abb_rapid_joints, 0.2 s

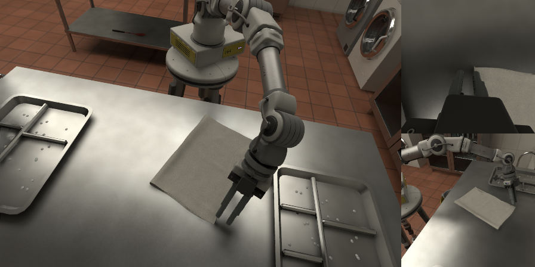R joints 20 69 -18 39 -7 56 44, 659 -409 32, 11 -47 -88, -91 -39 10, 17. Torso joints 241. Camera 780 -623 577, -49 43 -76, 57 82 9
MoveAbsJ [19.9,68.5,-18.4,39.2,-6.6,55.7,44.0], vmax, fine, tool0;
g_MoveTo 17.3;
Set_torso [241.1];

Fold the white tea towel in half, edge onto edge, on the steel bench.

MoveAbsJ [22.1,65.7,-14.9,36.3,-3.9,64.2,39.4], vmax, fine, tool0;
g_MoveTo 25.3;
